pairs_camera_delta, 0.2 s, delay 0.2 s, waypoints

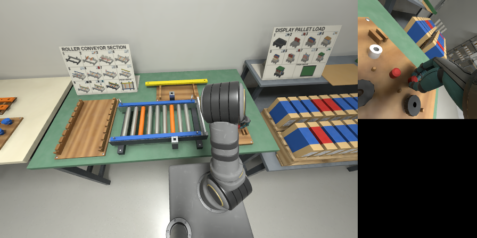R 339 41 736, 0 57 82, 100 -6 4, 11, tips 13 27 105, 20 52 105, 5 50 105. Base. Camera 1466, 0 -57 -82

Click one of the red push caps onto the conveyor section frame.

position x=+0 y=-11 z=-16 rotation rx=+0.0 ry=-0.3 rz=-0.4 grip=-11 thumb thumb_x=+2 thumb_y=+19 thumb_z=-7 index index_x=-2 index_y=-10 index_z=-3 middle middle_x=+0 middle_y=-10 middle_z=-4 | base forward=+0 left=-1 turn_left=+0.0
